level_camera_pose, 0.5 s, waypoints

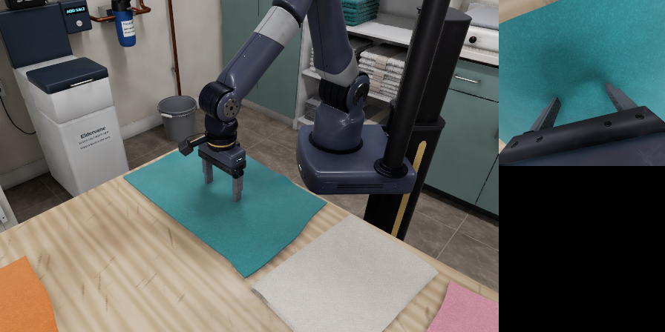R -61 567 713, -1 100 0, -73 -1 69, 88. Camera 584, 0 58 82, 100 -1 0
R485642428499600500427499569088

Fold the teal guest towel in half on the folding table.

R485643428499600500428499569069
